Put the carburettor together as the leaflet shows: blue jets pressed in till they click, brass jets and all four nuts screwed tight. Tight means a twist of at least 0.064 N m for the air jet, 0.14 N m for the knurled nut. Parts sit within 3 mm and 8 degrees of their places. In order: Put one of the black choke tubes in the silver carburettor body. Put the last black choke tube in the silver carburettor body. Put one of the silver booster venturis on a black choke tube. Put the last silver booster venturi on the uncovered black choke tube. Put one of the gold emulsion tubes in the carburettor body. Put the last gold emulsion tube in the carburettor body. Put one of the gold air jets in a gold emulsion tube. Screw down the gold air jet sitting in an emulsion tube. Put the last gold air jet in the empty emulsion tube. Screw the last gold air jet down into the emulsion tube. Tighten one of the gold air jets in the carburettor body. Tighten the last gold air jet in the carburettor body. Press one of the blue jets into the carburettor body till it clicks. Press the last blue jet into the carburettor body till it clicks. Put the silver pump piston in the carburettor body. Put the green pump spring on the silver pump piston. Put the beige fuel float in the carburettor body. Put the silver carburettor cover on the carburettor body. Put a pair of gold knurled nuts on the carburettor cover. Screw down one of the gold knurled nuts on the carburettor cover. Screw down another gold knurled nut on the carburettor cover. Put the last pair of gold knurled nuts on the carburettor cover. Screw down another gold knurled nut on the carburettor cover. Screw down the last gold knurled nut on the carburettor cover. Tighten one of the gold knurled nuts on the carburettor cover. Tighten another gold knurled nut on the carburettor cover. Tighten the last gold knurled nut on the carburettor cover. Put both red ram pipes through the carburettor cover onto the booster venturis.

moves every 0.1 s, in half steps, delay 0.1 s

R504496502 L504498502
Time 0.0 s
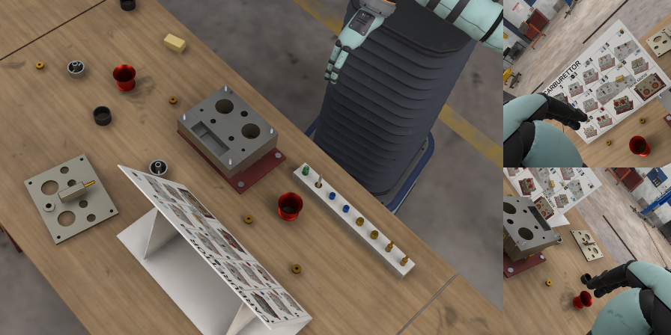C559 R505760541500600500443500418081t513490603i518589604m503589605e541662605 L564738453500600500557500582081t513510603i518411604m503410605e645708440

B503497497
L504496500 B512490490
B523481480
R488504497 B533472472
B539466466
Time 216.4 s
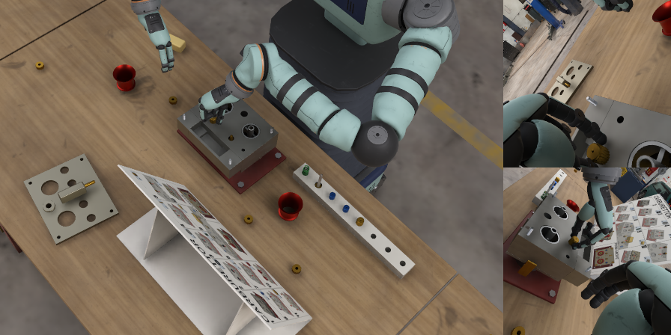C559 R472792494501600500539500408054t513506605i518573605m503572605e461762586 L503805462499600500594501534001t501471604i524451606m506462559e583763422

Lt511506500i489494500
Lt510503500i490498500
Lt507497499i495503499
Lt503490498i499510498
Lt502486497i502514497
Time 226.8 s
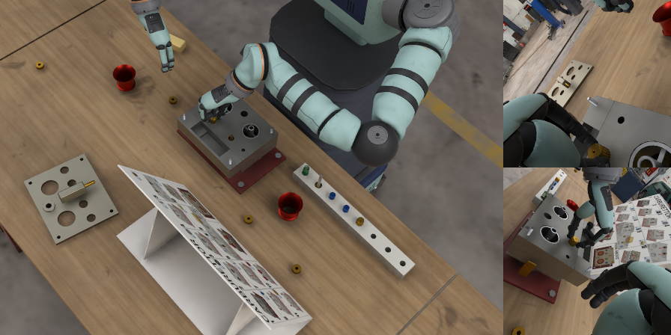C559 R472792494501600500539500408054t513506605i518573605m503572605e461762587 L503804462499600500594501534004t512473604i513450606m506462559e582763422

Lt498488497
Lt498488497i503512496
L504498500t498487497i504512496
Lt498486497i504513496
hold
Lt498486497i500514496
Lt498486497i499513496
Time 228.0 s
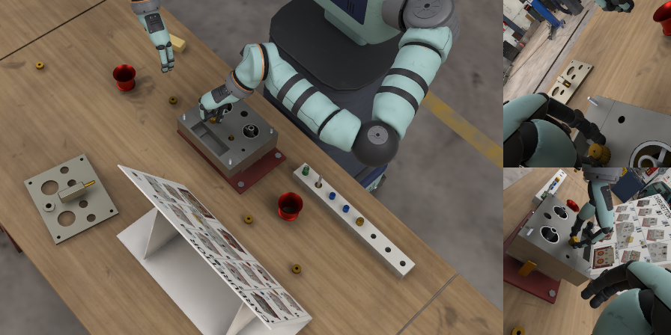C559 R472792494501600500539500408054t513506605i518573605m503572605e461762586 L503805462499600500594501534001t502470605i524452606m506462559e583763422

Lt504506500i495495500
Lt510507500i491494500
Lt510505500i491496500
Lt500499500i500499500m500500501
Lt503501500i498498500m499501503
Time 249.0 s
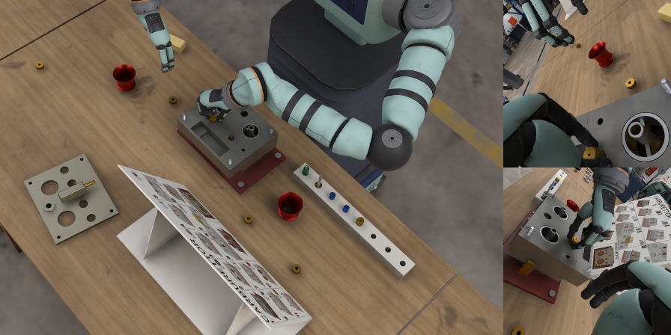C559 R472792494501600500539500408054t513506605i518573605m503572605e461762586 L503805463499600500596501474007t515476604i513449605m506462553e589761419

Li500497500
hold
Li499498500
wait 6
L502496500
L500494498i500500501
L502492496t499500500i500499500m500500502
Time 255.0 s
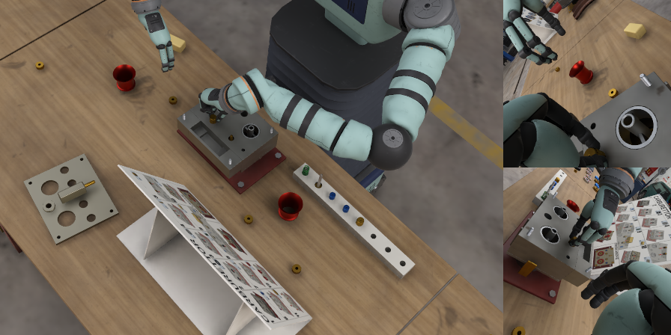C559 R472792495501600500539500408054t513506605i518573605m503572605e461762586 L503805463500600500586501449002t513471604i515453604m506462553e588762420

hold
L499496492498502502500t496482492
hold
L499496494500502500500
L499496492500504500500
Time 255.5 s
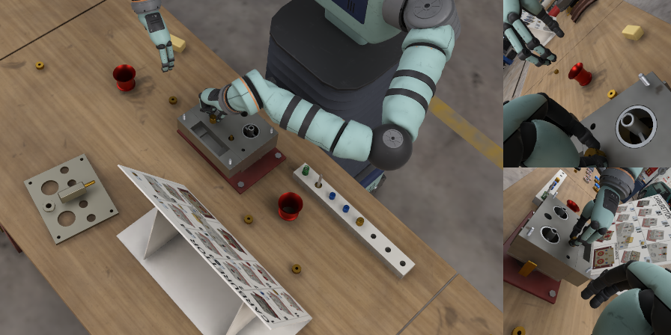C559 R472792495501600500539500408054t513506605i518573605m503572605e461762586 L503805463499600501585501448002t512472604i515453604m506462553e588762420

hold
L499496494498502500500
L499496494498502500500
hold
L499496492500502502500
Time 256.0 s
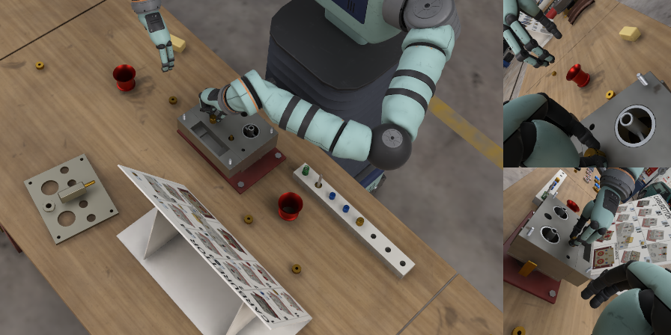C559 R472792494501600500539500408054t513506605i518573605m503572605e461762586 L503805463500600500584501446002t512472604i515453604m506462553e588762420

L499496492500504502500
hold
L497496494498502500500
hold
L497496494500502500500t495481492
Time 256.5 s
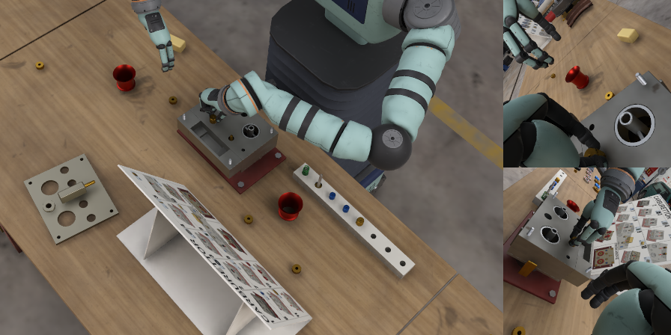C559 R472792494501600500539500408054t513506605i518573605m503572605e461762586 L503805463499600500583501444002t512472604i515453604m506462553e588762420

L497496494500504500500
hold
L497496492
L497496492498502502500
hold
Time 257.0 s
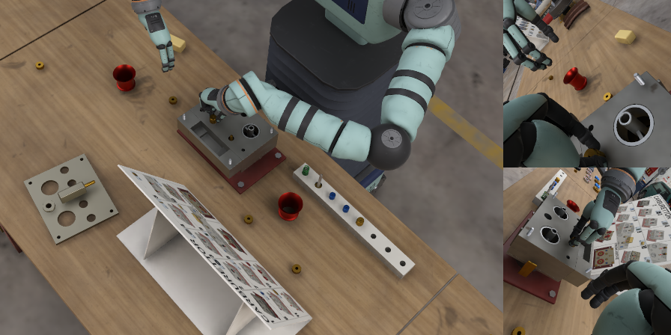C559 R472792494501600500539500408054t513506605i518573605m503572605e461762586 L503805464499600501582501442002t512472604i515453604m506462553e588762420

L497496492500502500500
L497496492500504500500
hold
hold
L502498500500500500500
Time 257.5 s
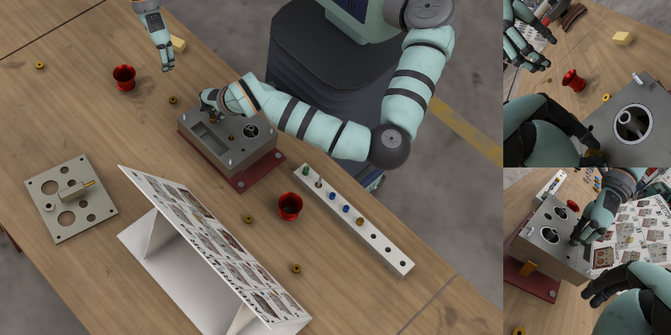C559 R472792494501600500539500408054t513506605i518573605m503572605e461762586 L503805463499600501580501440002t512472604i515453604m506462553e588762420

hold
Lt504481493i502514493
hold
hold
L502498500
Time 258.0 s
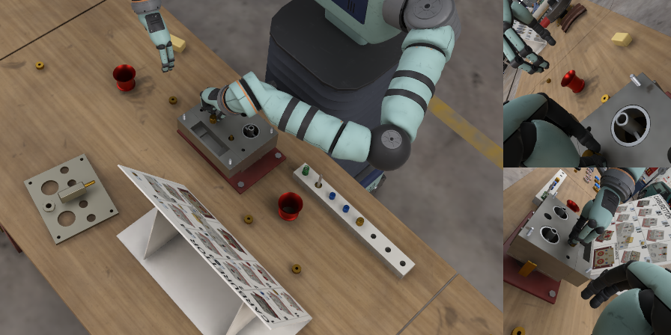C559 R472792494501600500539500408054t513506605i518573605m503572605e461762586 L504805464499600501580501440000t513471604i515455603m506462553e588762420

hold
Lt502481493i503516493
hold
hold
Lt499488495
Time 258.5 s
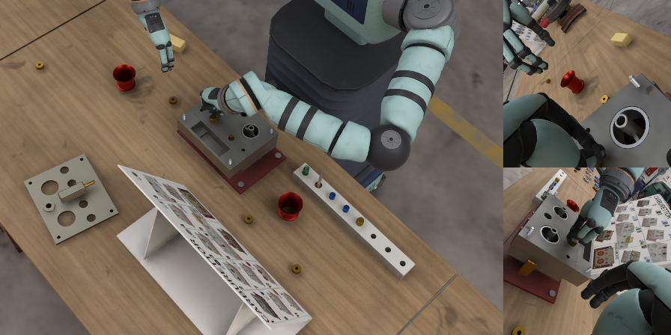C559 R472792495501600500539500408054t513506605i518573605m503572605e461762586 L504805464499600501580501440000t517462601i514459603m506462552e588762420

L502498500
Lt498489495i503513493
Li503514493
hold
hold
hold
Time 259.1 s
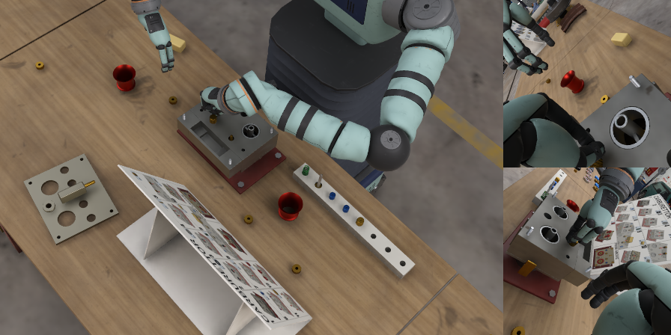C559 R472792494501600500539500408054t513506605i518573605m503572605e461762586 L504805465499600501580501440000t518460601i515459603m506462553e588762420

Lt498489495
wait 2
Lt497492496i502512494m500500501
Lt496503500i500500499m500500503
Lt495518503i499486502m500503506
Lt495523503i498480502m499500506
L502496502t496521503i498482502
Lt497514501m500499503
Lt499505500m500500502
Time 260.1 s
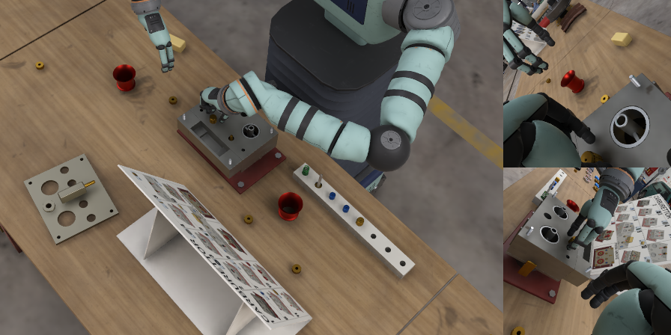C559 R472792494501600500539500408054t513506605i518573605m503572605e461762587 L504805464499600501580501440020t513483605i513439605m505462559e588762420

hold
Lt500499500m500500501
Lm500500501
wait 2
L500490496m500501501
L497482490
L497478492500494500500
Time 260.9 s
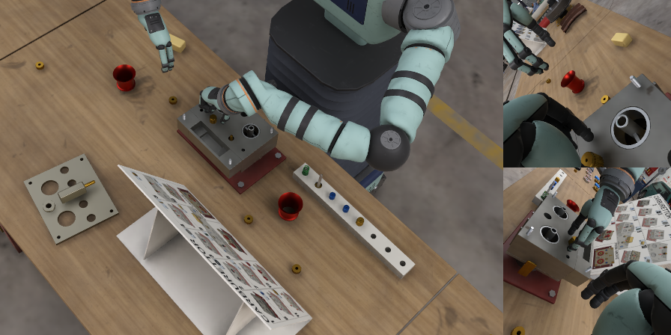C559 R472792494501600500539500408054t513506605i518573605m503572605e461762587 L503804464499600501580501440021t513484605i513438605m505463562e588761420

L500476496500488500500
L502482500500482500500
L504490502500478500500
L504494502500474500500
L502496502500474500500
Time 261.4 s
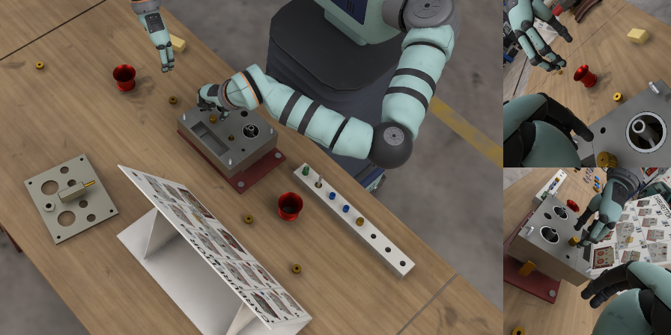C559 R472792494501600500539500408054t513506605i518573605m503572605e461762587 L503800463500600501588501453020t513484605i513438605m505464562e588758419

L502496500500474502500
L502496500500474502500
L502496500500474500500
L502496500500474500500
L502494500500474500500
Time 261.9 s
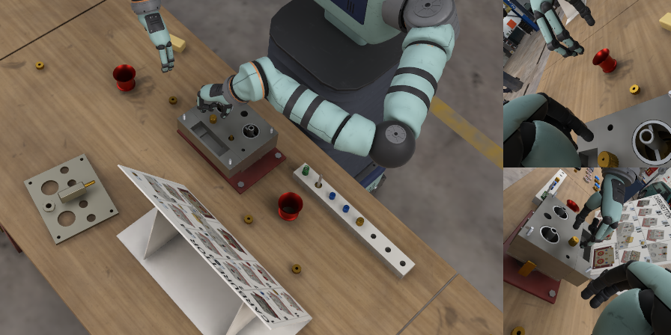C559 R472792494501600500539500408054t513506605i518573605m503572605e461762587 L503800463499600501597501477020t513484605i513438605m505464562e588756419

L502494500498474500500
L502496502500474500500
L502496502500474500500
L502496500500474500500
L502496500500474500500
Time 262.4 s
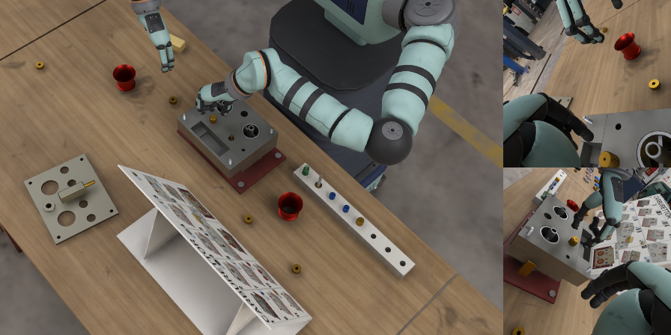C559 R472792494501600500539500408054t513506605i518573605m503572605e461762587 L503799463499600500600501502020t513484605i513438605m505464562e586755419

L502496500500474500500
L502496500498474500500
L502496500500474500500
L502496498500476500500
L502496500500476500500
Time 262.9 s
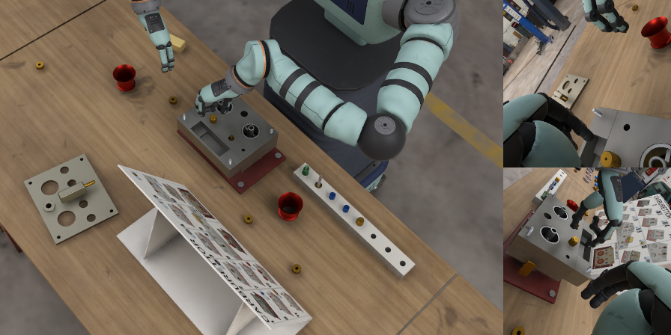C559 R472792494501600500539500408054t513506605i518573605m503572605e461762587 L502799463499600500596501527020t513484605i513438605m505464562e582753421

L500496502500474500500
L500494502500474500500
L502494500498476500500
L502496500498480500500
L502498500500484500500
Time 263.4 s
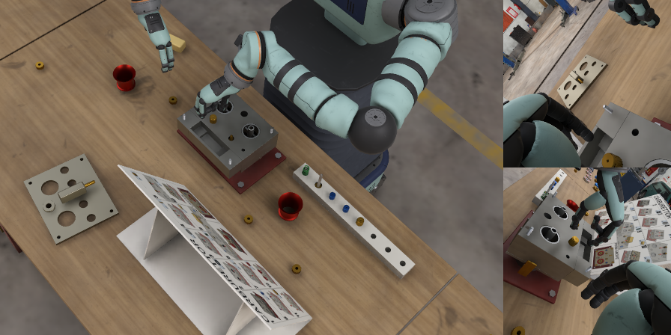C559 R472792494501600500539500408054t513506605i518573605m503572605e461762587 L502799463499600500587501549020t513484605i513438605m505464562e578750423

L502498500500488500500
L502496500500490500500
L502496500500494500500
L502496500500496500500
hold
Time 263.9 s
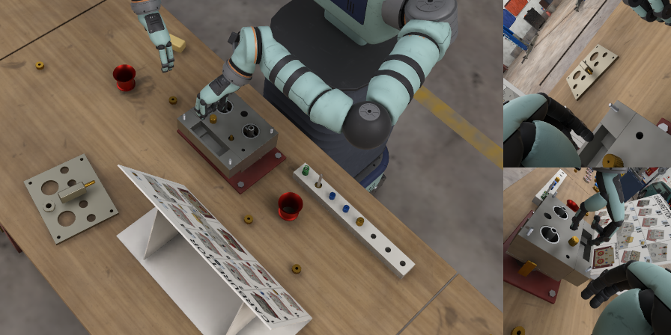C559 R472792494501600500539500408054t513506605i518573605m503572605e461762587 L502799462499600500582501557020t513484605i513438605m505464562e576749424

hold
hold
Lt500503501i500496501m500500504
Lt500511501i501488501m499496518
Lt500520500i503480500m498477536
Lt500523498i503481499m498456538
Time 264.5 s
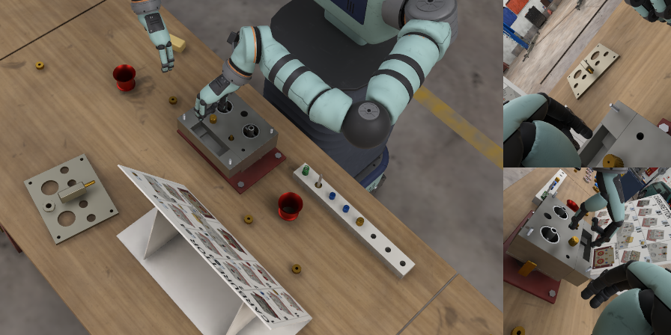C559 R472792494501600500539500408054t513506605i518573605m503572605e461762587 L502799462499600500582501557037t513493606i514426607m504461581e576749424

Li502485498m499455525
Lt500510498i503492498m500470509
Lm500482500
hold
hold
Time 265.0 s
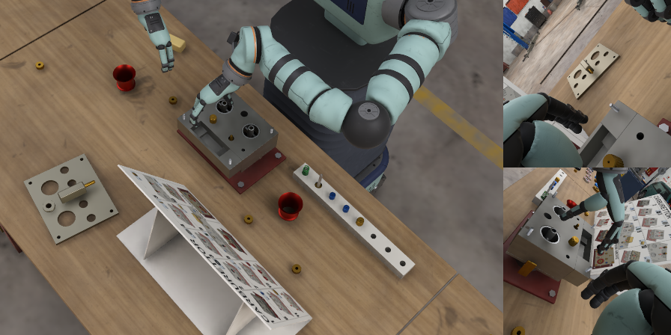C559 R472792494501600500539500408054t513506605i518573605m503572605e461762587 L502799462499600500582501557081t512511603i518413605m503412605e576749424

Lt500498501i500502501m500503500
Lt500492501i500508500m500510500
Lt500489501i500511500m500512500
Lt500488501i500510500m500512500
Li500510500m500512500
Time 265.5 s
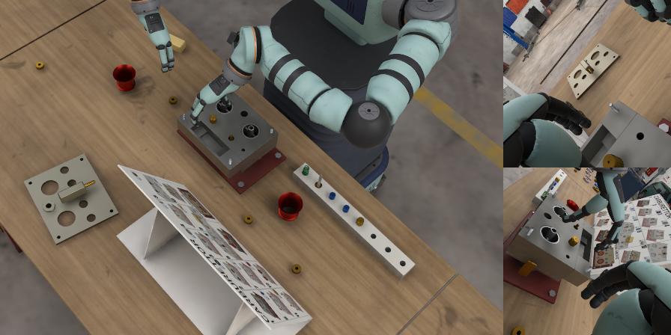C559 R472792494501600500539500408054t513506605i518573605m503572605e461762587 L502799462499600500582501557066t512501605i518424605m503422605e576749424

Lt500494499i500511500m500512500
Lt500496498i500510500m500512500
Lt500493499i500504500m500505500
Lt500489500i500505500m500505500
Lt500499500i500503500m500501500
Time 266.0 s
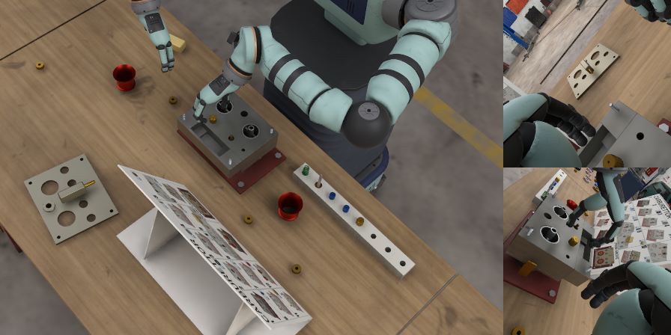C559 R472792494501600500539500408054t513506605i518573605m503572605e461762587 L502799462499600500582501557042t513490604i518435606m503436605e576749424

Lt501493500i500508499m500505500
Lt500497500i500502500m500501500
Lt500495500m500501500
Lt500497500i500501500m500501500
Li500499500m500499500
Lm500499500
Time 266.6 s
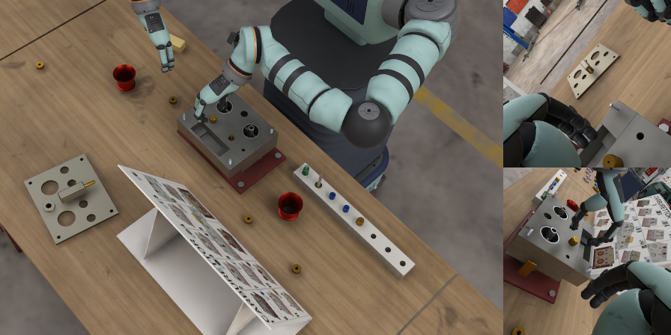C559 R472792494501600500539500408054t513506605i518573605m503572605e461762587 L502799462499600500582501557032t513484605i518440605m503438605e576749424

Lm500499500
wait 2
L504502502
L504508502
L504514502
L504518502
L504516500
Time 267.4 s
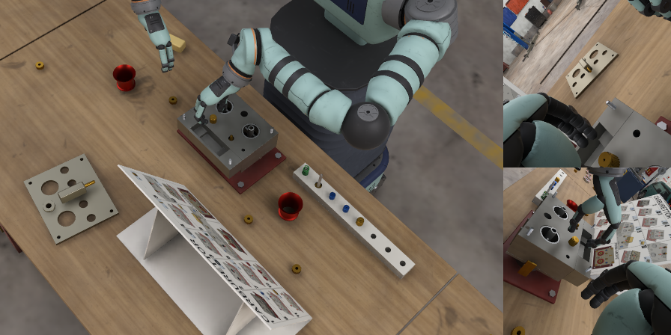C559 R472792494501600500539500408054t513506605i518573605m503572605e461762587 L502801463499600500582501557032t513483605i518439605m503438605e576752424

L502514500
L502508500
L502502500
hold
hold
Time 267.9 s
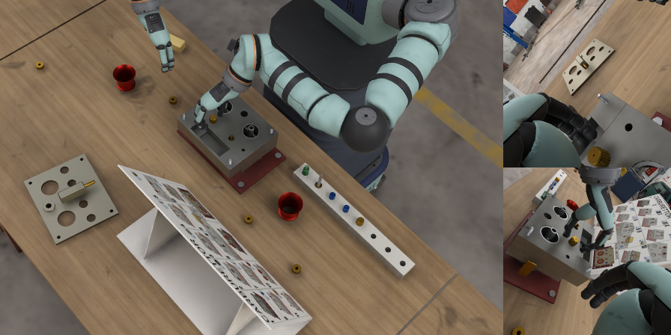C559 R472792494501600500539500408054t513506605i518573605m503572605e461762587 L502805462499600500582501557032t513483605i518439605m503438605e576753424

hold
L504498502t500495500i500506500m500505500
L504498504
Lt500495500i500506500m500505500
Lt500495500i500506500m500505500
Lt500496500i500506500m500505500
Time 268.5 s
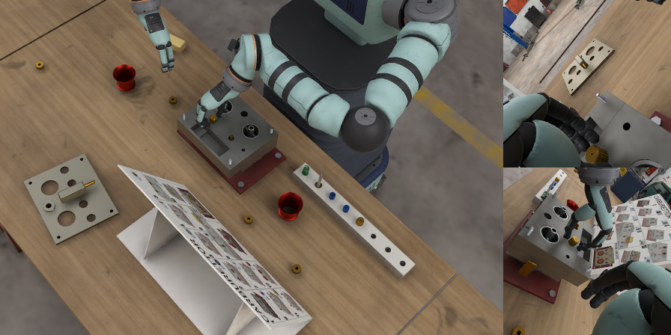C559 R472792494501600500539500408054t513506605i518573605m503572605e461762587 L502805463499600500582501557021t513478605i518446606m503444605e576753425

Lt500496500i500506500m500505500
Lt499496500i500506500m500505500
Lt499495500i500506500m500505500
Lt499500500i500501500m500505500
Li500501499m500506500
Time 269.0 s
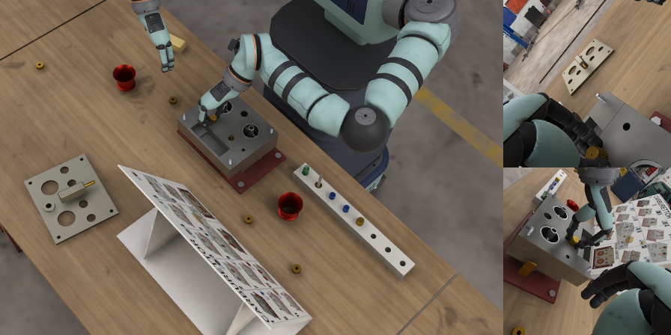C559 R472792494501600500539500408054t513506605i518573605m503572605e461762587 L502805463499600500582501557011t512475605i518452607m503451606e576753425

Lt500496499i500505498m500501499
Lt501488497i499510497m500502498
Lt502482495i499513496m500503498
Li499511496m500504498
hold
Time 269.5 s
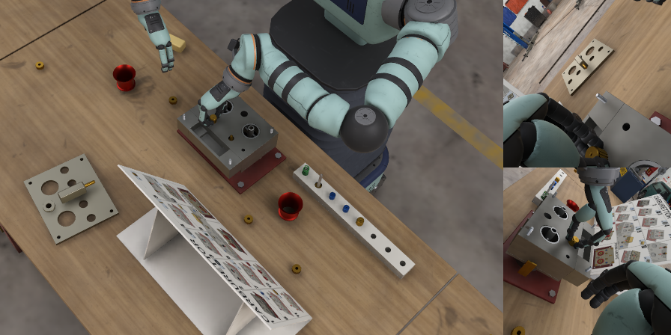C559 R472792494501600500539500408054t513506605i518573605m503572605e461762587 L502805463499600500582501557008t512473605i518453606m503452605e576753425

Lt502485495i499511496m501504498
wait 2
Lt502483494i499512495
Lm500505498
L504496500500504500500
L504496500500508500500t502482494i498512495
L504496500500510500500
L504496500500510500500t502480492i498514494m501506497
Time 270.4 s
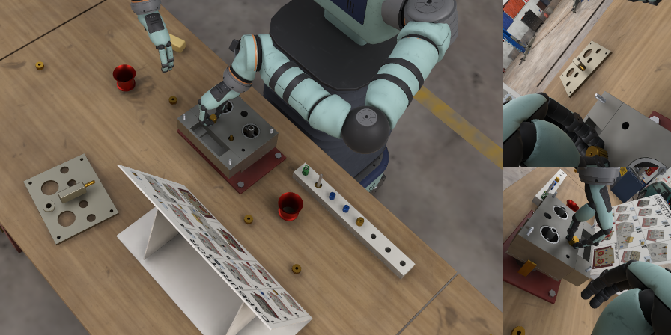C559 R472792494501600500539500408054t513506605i518573605m503572605e461762587 L502805463499600500585501553007t513473605i518454606m503452605e577754424

L504496500500508500500
L504496500500508500500
L504496500500510500500m500506497
L502496502500510500500
L502496502500510500500
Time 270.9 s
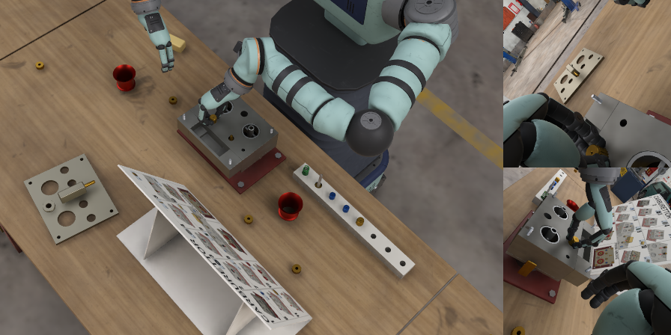C559 R472792494501600500539500408054t513506605i518573605m503572605e461762587 L502805463500600499589501546006t514472604i520454606m503452605e579755423

L504496500500508500500
L504498500500506500500
L504498500500504500500
L504496500500504500500
hold
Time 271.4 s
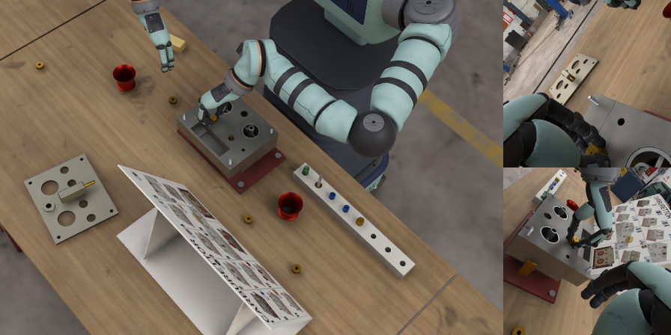C559 R472792494501600500539500408054t513506605i518573605m503572605e461762587 L502805463500600499591501541006t515472604i521454606m503453605e580755422

L504498500500504500500
Lt499481493i496515493
L504498500500502500500
L504498500500504500500
hold
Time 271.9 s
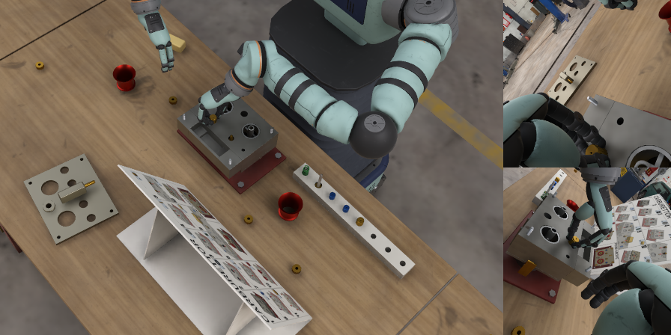C559 R472792494501600500539500408054t513506605i518573605m503572605e461762587 L502805463500600499592501538006t515472604i521454606m503453605e580755422

L504496500502504500500
hold
L504496500500504500500
hold
L504496500500504502500
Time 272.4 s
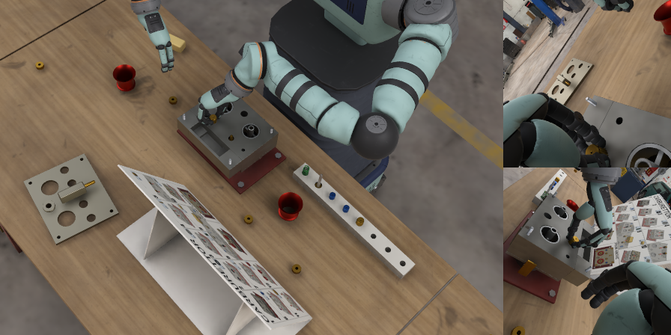C559 R472792494501600500539500408054t513506605i518573605m503572605e461762587 L503805463500600500593500535006t515471604i521454606m503453605e581755422

hold
L504496500500502500500
L504496500500504500500
L504496500500504500500
L504496500500504500500
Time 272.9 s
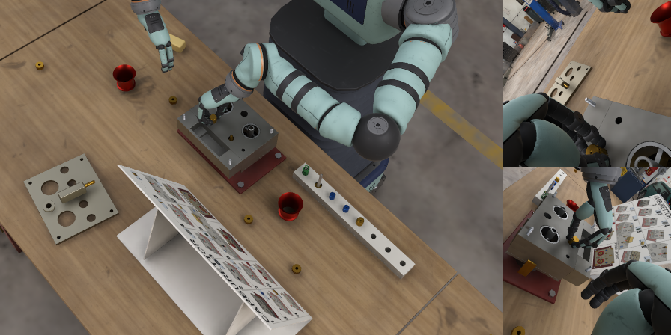C559 R472792494501600500539500408054t513506605i518573605m503572605e461762587 L503805463499600500595501533005t515471604i521454606m503453605e582756422

Lt498482493i495516493m501507497
L504496500500502500500
L504496500500504500500
L502496500500504500500
L502496500500504500500
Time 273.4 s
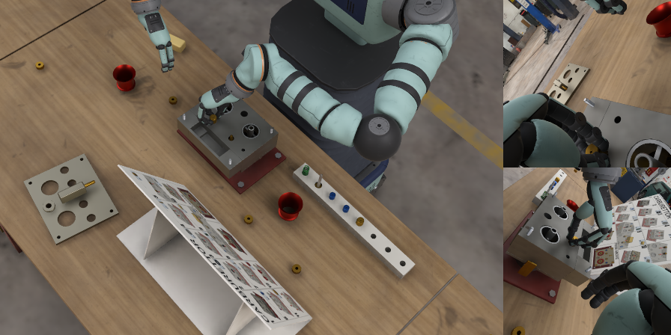C559 R472792494501600500539500408054t513506605i518573605m503572605e461762587 L503805463499600499595501530003t515471604i523459604m503452605e582756421

L502496500500506500500
L502496500500508500500t498482493i494511494m501508496
L502496500502506500500
L502496500502504500500
L504496496500504500500t502483493i498512494m501508496
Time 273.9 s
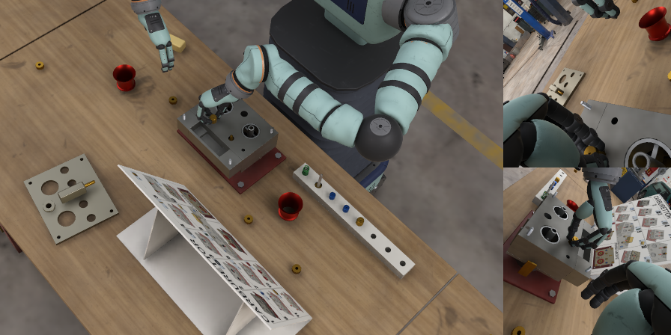C559 R472792495501600500539500408054t513506605i518573605m503572605e461762587 L502805464500600500597500525005t512471604i517457605m504450606e582756421

L505496491
L505496491500502500500
L505496493500504500500t503481493i499510496
L503496494498506500500
L503496494498506500500
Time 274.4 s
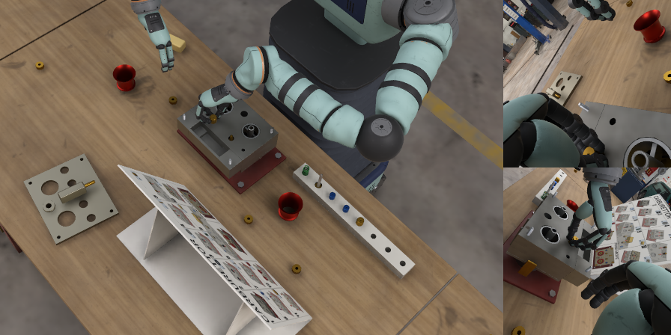C559 R472792495501600500539500408054t513506605i518573605m503572605e461762586 L503805464500600500598500520004t513470604i518458605m503450606e583756421

L505496493500508500500
L503498494500508500500
L503498494500508500500
L503496494500508500500
L501496494500508500500
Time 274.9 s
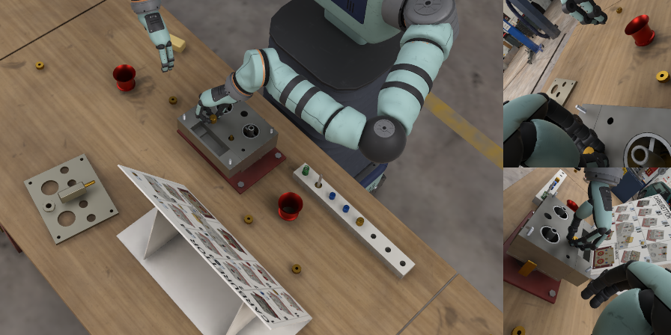C559 R472792494501600500539500408054t513506605i518573605m503572605e461762586 L503805464500600500599500512004t514470604i518457605m503450606e585756420

L501498494500510502500
L503496494498510502500
L504496496498508500500
L504498496500508500500
L504498496500508500500
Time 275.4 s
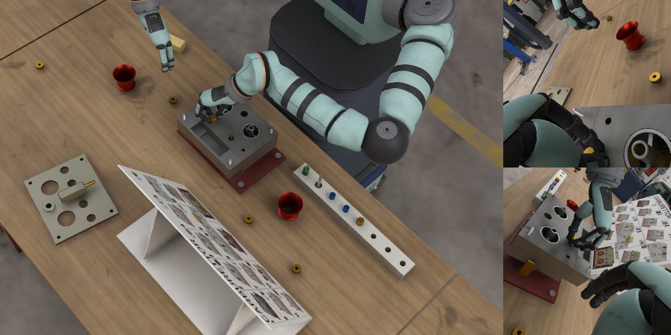C559 R472792494501600500539500408054t513506605i518573605m503572605e461762586 L503805464499600500600501504004t515470604i518457605m503450605e586757420

L504498496500508500500
L504498496500510500500t500483493
L504496496500510500500
L503496494498508500500
L501498494498508500500
